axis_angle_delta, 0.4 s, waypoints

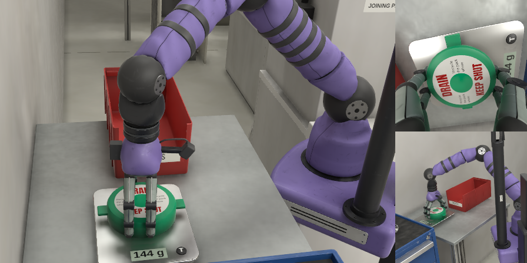R 262 505 889, -1 0 -100, -59 81 1, 112, tips 19 -64 148, 18 64 147, -18 63 148, -18 -63 148. Camera -201 1101 1481, 44 -75 -50, -84 -54 6

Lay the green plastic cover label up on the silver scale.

position: 0.0 0.0 -0.1; rotation: -0.06 -0.55 -0.83 0.4; gripper: 11.7; thumb: 0.0 -0.3 0.1; index: 0.0 0.3 0.1; middle: 0.0 0.3 0.1; ring: 0.0 -0.3 0.1
